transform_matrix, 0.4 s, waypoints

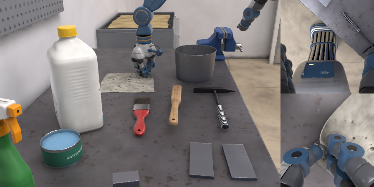R 373 -606 24, 0 0 -100, 100 9 0, 0, tips 0 -12 116, 15 6 119, -15 6 119. L 442 -70 279, 0 0 -100, 0 -100 0, 115, tips 0 72 116, 15 -71 117, -15 -71 117. Camera 1050 250 408, -55 -73 -40, -79 62 -3
right matrix: -0.092 0.996 0.003 0.373 0.996 0.092 -0.002 -0.606 -0.002 0.003 -1.000 0.024; gripper: 0.000; thumb: 0.000 -0.012 0.116; index: 0.015 0.006 0.119; middle: -0.015 0.006 0.119
left matrix: 1.000 0.000 0.000 0.442 0.000 -1.000 -0.001 -0.070 0.000 0.001 -1.000 0.279; gripper: 0.115; thumb: 0.000 0.072 0.116; index: 0.015 -0.071 0.117; middle: -0.015 -0.071 0.117

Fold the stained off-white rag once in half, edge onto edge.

right matrix: -0.082 0.997 -0.005 0.395 0.997 0.082 -0.006 -0.604 -0.006 -0.006 -1.000 0.039; thumb: 0.000 -0.005 0.113; index: 0.015 0.004 0.118; middle: -0.015 0.004 0.118
left matrix: 1.000 0.000 0.000 0.442 0.000 -1.000 0.000 -0.071 0.000 0.000 -1.000 0.278
